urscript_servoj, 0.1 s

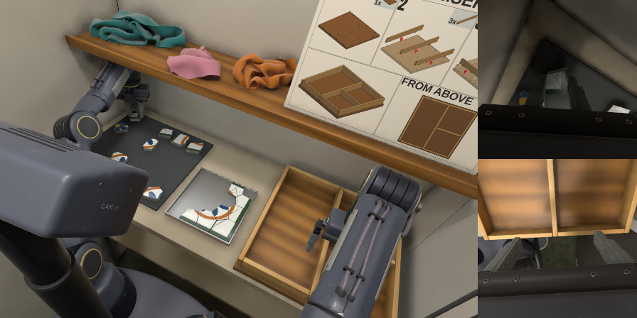R joints 1 -14 -2 86 -21 105 -9, 279 -361 173, 0 0 -100, 0 -100 0, 110. L joints 18 48 19 27 -35 103 11, 594 425 38, 0 0 -100, 42 -91 0, 32. Torso joints 305. Base. Camera -87 -225 717, 68 21 -70, 41 -91 12
servoj([0.0212, -0.2391, -0.0380, 1.5052, -0.3717, 1.8357, -0.1627]) # right
rq_move(0) # right
servoj([0.3074, 0.8295, 0.3253, 0.4694, -0.6032, 1.7908, 0.1912]) # left
rq_move(180) # left
set_torso([0.305])
set_base([0.000, 0.000, 0.0000])

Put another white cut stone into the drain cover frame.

servoj([0.2776, 0.7348, 0.3234, 0.6725, -0.5714, 1.7212, 0.3819]) # left
rq_move(192) # left
